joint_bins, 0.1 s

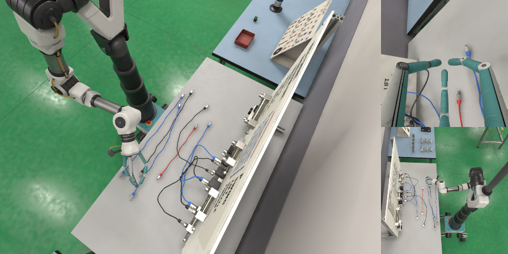R joints -18 13 -8 109 -39 -64 -109, 457 -431 111, 56 -58 -59, -40 44 -81, 18, tips 0 -15 200, 14 8 199, -13 8 199. Torso joints 528. Base. Camera 709 -396 1038, -22 33 -92, 81 59 2

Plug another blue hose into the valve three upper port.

126 121 126 127 120 123 134 26 128 128 128 128 128 128 128 128 128 128 128 128 128
